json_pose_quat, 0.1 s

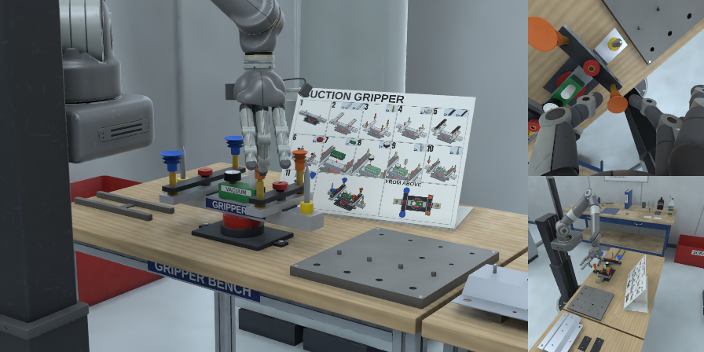R 413 -117 183, -10 -9 -99, -73 -67 13, 45, tips 0 -35 176, 30 122 159, 0 33 178, -30 121 160. Base. Camera -924 -1084 555, 79 57 -24, 58 -81 -1
{"arm": {"position": [0.413, -0.117, 0.183], "rotation": [0.060, 0.913, -0.402, -0.029], "gripper": 0.045, "thumb": [0.000, -0.035, 0.176], "index": [0.030, 0.122, 0.159], "middle": [0.000, 0.033, 0.178], "ring": [-0.030, 0.121, 0.160]}, "base": [0.000, 0.000, 0.000]}

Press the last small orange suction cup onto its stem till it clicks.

{"arm": {"thumb": [0.000, -0.036, 0.176], "index": [0.030, 0.125, 0.157], "ring": [-0.030, 0.124, 0.157]}}
